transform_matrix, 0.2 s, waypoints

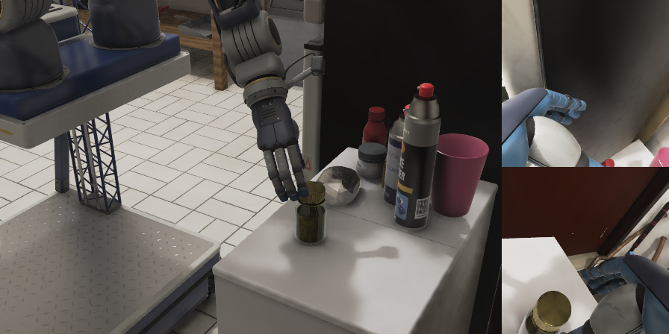R 757 -104 708, 31 11 -94, 49 -87 6, 76, tips 13 -5 104, 18 84 106, 3 84 105, -10 84 102. L 629 167 999, 75 -24 -62, -16 -97 19, 81, tips 13 10 103, 18 -89 104, 3 -89 105, -11 -90 102. Camera 1128 -778 1140, -49 73 -48, 84 55 -2
right matrix: 0.815 0.488 0.313 0.757 0.479 -0.871 0.111 -0.104 0.327 0.060 -0.943 0.708; gripper: 0.076; thumb: 0.013 -0.005 0.104; index: 0.018 0.084 0.106; middle: 0.003 0.084 0.105; ring: -0.010 0.084 0.102
left matrix: 0.646 -0.159 0.746 0.629 0.041 -0.969 -0.242 0.167 0.762 0.187 -0.620 0.999; gripper: 0.081; thumb: 0.013 0.010 0.103; index: 0.018 -0.089 0.104; middle: 0.003 -0.089 0.105; ring: -0.011 -0.090 0.102

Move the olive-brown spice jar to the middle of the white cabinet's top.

right matrix: 0.814 0.488 0.314 0.763 0.479 -0.871 0.112 -0.100 0.328 0.060 -0.943 0.677; thumb: 0.013 -0.004 0.104; index: 0.018 0.083 0.105; middle: 0.003 0.083 0.105; ring: -0.011 0.084 0.102
left matrix: 0.646 -0.159 0.747 0.629 0.041 -0.969 -0.242 0.167 0.763 0.187 -0.619 0.999
